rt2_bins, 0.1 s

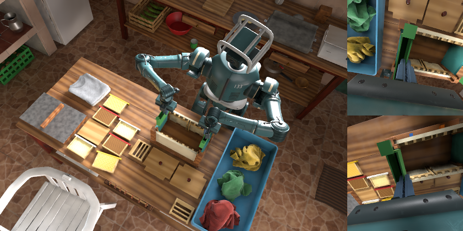R 377 -240 282, 0 1 -100, 0 100 1, 2. L 374 20 280, 0 -1 -100, 0 -100 1, 2. Base. Camera 1019 79 1548, -45 -19 -88, -48 87 6

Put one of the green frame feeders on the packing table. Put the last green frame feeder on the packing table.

0 130 112 128 127 129 127 249 128 144 129 128 128 128 248 128 128 128
